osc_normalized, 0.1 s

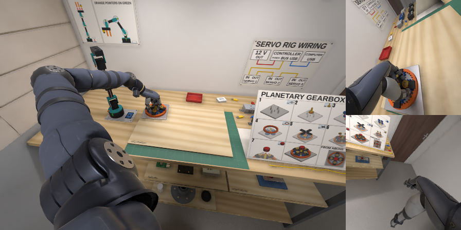R 388 -434 268, 0 0 -100, 100 0 0, 96, tips 15 -12 123, 21 106 124, 4 106 125, -13 107 122, -28 104 102. L 411 635 58, 0 0 -100, -95 32 0, 16, tips 15 -25 125, 15 -68 125, 6 -43 74, -10 -40 66, -21 -39 60. Base. Head 52 40. Camera 102 67 547, 47 60 -64, 79 -62 0

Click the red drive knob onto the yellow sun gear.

[0.000, 0.000, 0.000, 0.000, 0.000, 0.000, -1.00, 0.000, 0.000, 0.000, 0.000, 0.000, 0.000, 0.000, 0.000, 0.000, 0.000, 0.000, 0.000, 0.000, 0.000, 0.000, 0.004, 0.003, -0.010, 0.000, 0.000, 0.000, 0.83, 0.000, -0.022, -0.003, 0.001, 0.010, 0.000, 0.000, 0.000, 0.000, 0.000, 0.000, 0.000, 0.000, 0.000, 0.000, 0.000, 0.000, 0.000, 0.000, 0.000]
